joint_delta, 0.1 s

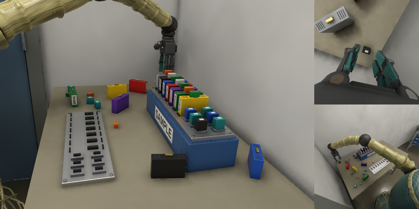R joints 116 1 13 50 -13 -68 32, 1001 -155 94, -1 0 -100, 37 93 0, 46. Torso joints 556. Base. Camera -17 -1094 435, 67 65 -37, 71 -70 5

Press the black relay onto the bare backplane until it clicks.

R486500497499501520503500 B500500500
